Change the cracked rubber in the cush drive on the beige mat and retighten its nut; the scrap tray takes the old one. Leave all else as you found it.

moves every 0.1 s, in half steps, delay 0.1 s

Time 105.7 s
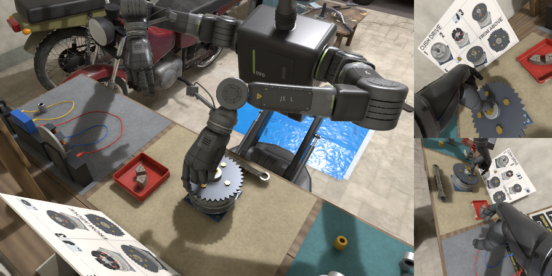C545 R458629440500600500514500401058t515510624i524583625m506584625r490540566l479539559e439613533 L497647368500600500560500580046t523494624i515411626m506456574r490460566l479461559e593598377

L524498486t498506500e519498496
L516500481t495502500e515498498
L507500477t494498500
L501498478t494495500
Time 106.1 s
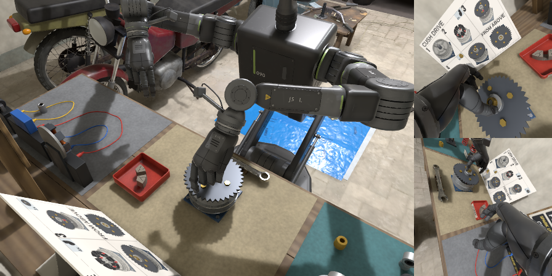C545 R458629439500600500514500401058t515510624i524583625m506584625r490540566l479539559e439613532 L501647365500600501560500580057t521505624i515411626m506456574r490460566l479461559e596598377

L494496478t493492501
L486496480t494489501
L479496492t499489501
L477496504t502490500
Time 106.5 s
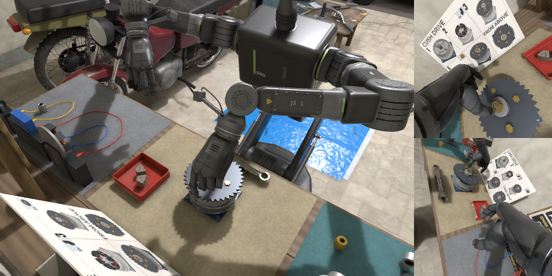C545 R458629439500600500514500401058t515510624i524583625m506584625r490540566l479539559e439613532 L500647361500600500560500580051t512499624i515411626m506456574r490460566l478461559e594599377

L481496516t502494500
L488496519t504498500
L497498523t503501500
L504498523t502504500
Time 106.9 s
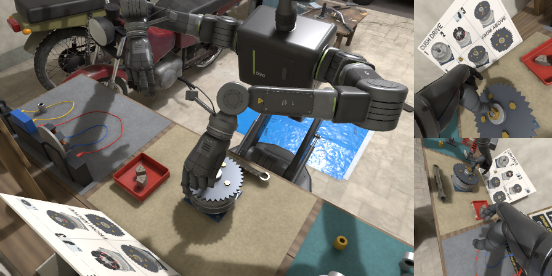C545 R458629439500600500514500401058t515510624i524583625m506584625r490540566l479539559e439613532 L496646364500600500560500580041t514489624i515411626m506456574r490460566l479461559e591598378

L512500521t502507500
L521500515t502510500
L526500508t500513500
L529500499t496515500
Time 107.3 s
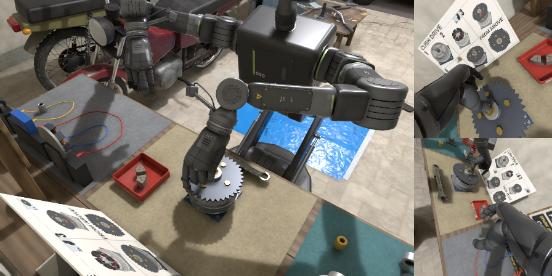C545 R458629439500600500514500401058t515510624i524583625m506584625r490540566l479539559e439613532 L497646367500600500560500580038t522486624i515411626m506456574r490460566l479461559e592598377

L526500489t492515500
L523500479t490512499
L512498474t489505499
L503498475t490498499e502500499
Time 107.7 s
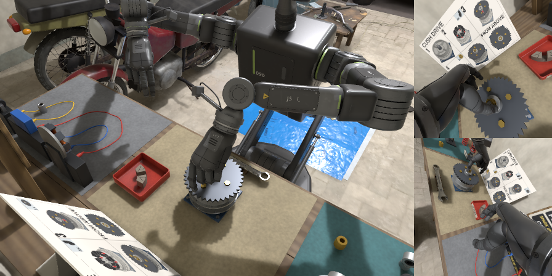C545 R458629439500600499514500401058t515510624i524583625m506584625r490540566l479539559e439613532 L501647366500600500559500580058t519506624i515411626m506456574r490460566l478461559e595599377

L494496478t491494500e492498502
L488496484t495492500
L483496494t500492501
L482498506t504495501
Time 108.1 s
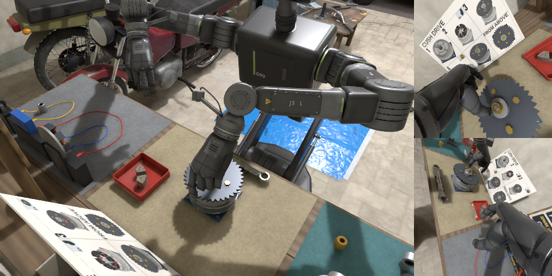C545 R458629439500600500514500401058t515510624i524583625m506584625r490540566l479539559e439614532 L499646362500600500560500580052t509500623i515411626m506456574r490460566l479461559e593598377

L485500514t506496501
L488500519t509498501
L494502525t511500501
L500502528t513502501
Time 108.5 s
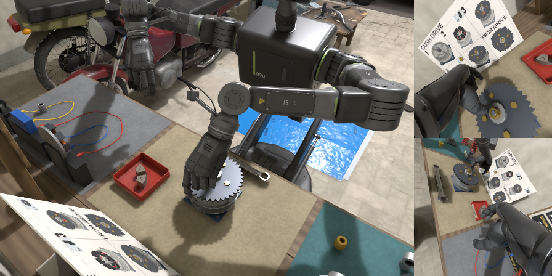C545 R459629439500600500514500401058t515510624i524583625m506584625r490540566l479539559e439614532 L497646363500600500560500580043t506491624i515411626m506456574r490460566l479461559e591598378

L509502527t514507501
L518502522t512512500
L523500512t506515500
L528498500t500514499
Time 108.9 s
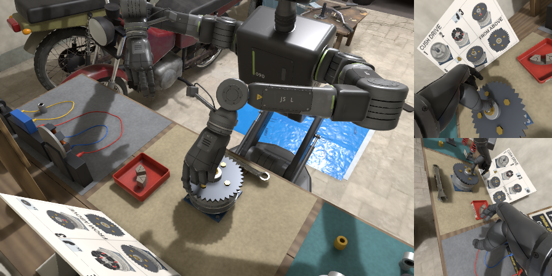C545 R458629439500600500514500401058t515510624i524583625m506584625r490540566l479539559e439614532 L497647368500600500560500580043t524491625i515411626m506456574r490460566l479461559e592598377

L523496488t497508499
L518498483t496504499
L509498480t495500500
L501498478t494496501
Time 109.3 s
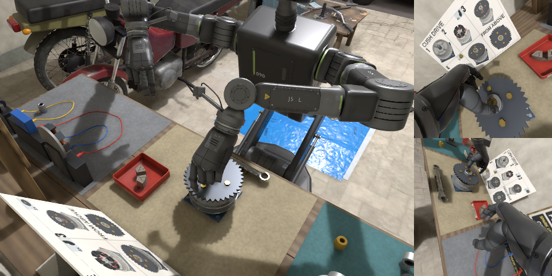C545 R458629439500600500514500401058t515510624i524583625m506584625r490540566l479539559e439614532 L501647366500600500560500580056t522505623i515411626m506456574r490460566l479461559e596598377

L492496479t493493501e492498502
L486496480t491489501
L480496486t493485501
L476500498t499484501
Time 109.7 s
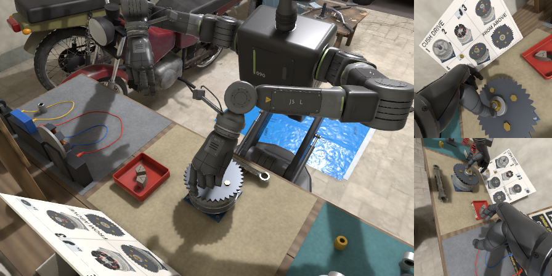C545 R458629439500600499514500401058t515510624i524583625m506584625r490540566l479539559e439613532 L500646363500600500560500580057t511505623i515411626m506456574r490460566l479461559e594598377

L478500513t504487500
L485498521t506493500
L494498525t505500500
L504498523t503504501
